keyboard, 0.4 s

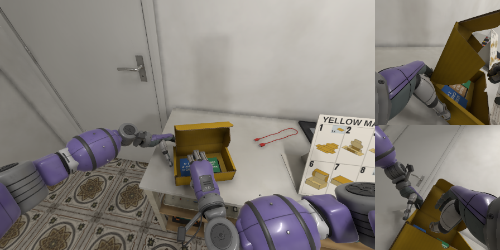R 15 428 268, -18 68 71, -7 -73 68, 39, tips 15 20 124, 21 74 126, 4 75 125, -12 74 121. L -40 497 369, 61 67 -42, -54 -3 -84, 93, tips 15 7 125, 21 -101 126, 4 -101 126, -13 -102 122. Base. Camera 1311, 0 66 75, 100 0 0

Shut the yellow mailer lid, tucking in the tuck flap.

R> a1 r9 k4 l1 z9 thumb 0 -6 0 index 0 6 0 middle 0 4 0 ring 0 6 0 L> x1
